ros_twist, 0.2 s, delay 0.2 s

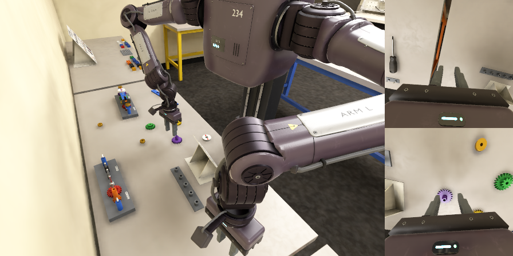R 210 -239 65, 0 0 -100, 10 -100 0, 44. L 429 343 211, 0 0 -100, 0 -100 0, 28. Base. Camera 630 475 699, -49 -63 -60, -79 61 0

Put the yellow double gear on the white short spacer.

right_twist: {linear: {x: -0.049, y: -0.051, z: -0.006}, angular: {x: 0.00, y: 0.00, z: 0.00}}
right_gripper: {position: 0.044}
left_twist: {linear: {x: 0.000, y: 0.000, z: 0.000}, angular: {x: 0.00, y: 0.00, z: 0.00}}
left_gripper: {position: 0.028}
cmd_vel: {linear: {x: 0.000, y: 0.000}, angular: {z: 0.00}}
